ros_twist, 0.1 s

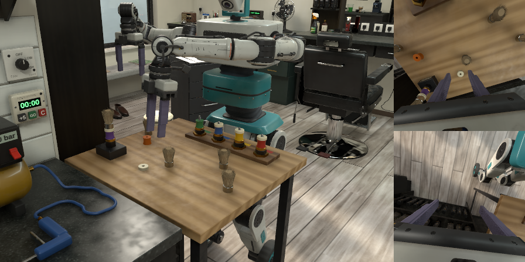R 256 -422 180, 0 0 -100, 0 100 0, 128. L 608 58 119, 12 -4 -99, 27 96 -1, 54. Base. Camera 1379 803 542, -74 -56 -37, -61 80 0

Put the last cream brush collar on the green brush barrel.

right_twist: {linear: {x: 0.000, y: 0.000, z: 0.000}, angular: {x: 0.00, y: 0.00, z: 0.00}}
right_gripper: {position: 0.128}
left_twist: {linear: {x: 0.143, y: -0.039, z: -0.075}, angular: {x: 0.00, y: -0.14, z: -0.07}}
left_gripper: {position: 0.054}
cmd_vel: {linear: {x: 0.000, y: 0.000}, angular: {z: 0.00}}
